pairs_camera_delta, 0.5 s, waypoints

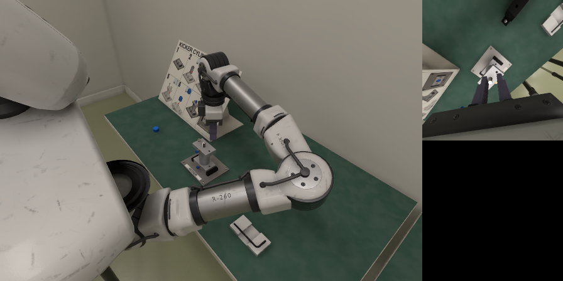R 6 -22 781, -1 75 66, 3 66 -75, 20. Base. Camera 669, 1 -75 -66

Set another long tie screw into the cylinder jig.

position x=+45 y=+23 z=-27 rotation rx=+0.4 ry=-24.1 rz=-20.9 | base forward=+0 left=+0 turn_left=+0.0
